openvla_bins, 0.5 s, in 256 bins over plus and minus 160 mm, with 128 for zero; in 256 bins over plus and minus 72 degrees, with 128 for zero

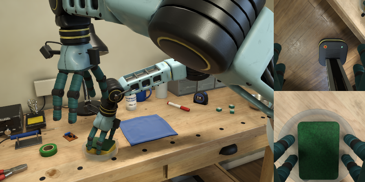R -135 190 892, -24 87 44, 36 -34 87, 74, tips 19 -45 131, 19 45 132, -19 45 131, -19 -45 131. L -119 27 536, 4 94 35, 38 -34 86, 112, tips 19 66 131, 19 -66 131, -19 -66 131, -19 66 131. Camera 524, -3 -94 -35

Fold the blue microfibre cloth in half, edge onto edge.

166 68 151 126 114 114 115 128 140 128 128 119 128 128 117 128 128 139 128 128 128 128 128 128 128 255 128 128 128 128 128 128 128 128 128 128 128 128
